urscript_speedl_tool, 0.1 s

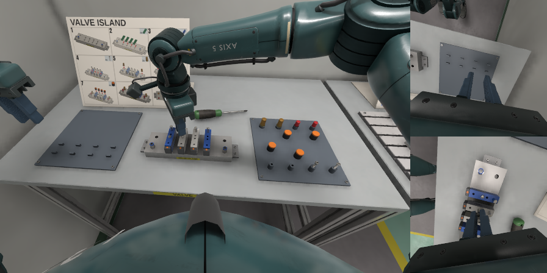R -67 343 335, 0 100 0, -41 0 91, 8. L -410 273 307, 0 100 0, -100 0 7, 24. Base. Head 0 48. Camera 429, 0 74 67, 100 0 0

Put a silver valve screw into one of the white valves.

speedl(in_tool([0.001, -0.003, 0.022, 0.00, 0.00, 0.00]), a=5) # right
rq_move(255) # right
speedl(in_tool([0.000, 0.000, 0.000, 0.00, 0.00, 0.00]), a=5) # left
rq_move(199) # left
set_base([0.000, 0.000, 0.00])
set_head([0.00, 0.00])
